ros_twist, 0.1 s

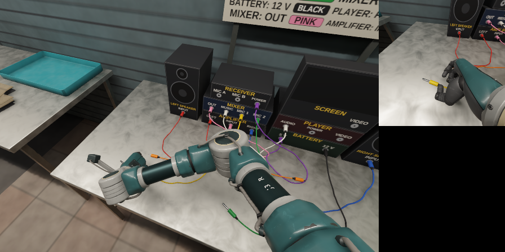R 481 219 39, 30 43 -85, 82 -58 0, 12, tips 17 28 106, 17 67 108, 7 43 74, -10 40 66, -22 39 59. Base. Camera 132 -4 650, 67 -3 -74, -5 -100 0

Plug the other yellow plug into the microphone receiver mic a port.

twist: {linear: {x: 0.020, y: 0.019, z: -0.039}, angular: {x: 0.00, y: 0.01, z: -0.04}}
gripper: {position: 0.013}
thumb: {thumb_x: 0.000, thumb_y: 0.000, thumb_z: 0.000}
index: {index_x: 0.000, index_y: 0.000, index_z: 0.000}
middle: {middle_x: 0.000, middle_y: 0.000, middle_z: 0.000}
ring: {ring_x: 0.000, ring_y: 0.000, ring_z: 0.000}
little: {little_x: 0.000, little_y: 0.000, little_z: 0.000}
cmd_vel: {linear: {x: 0.000, y: 0.000}, angular: {z: 0.00}}
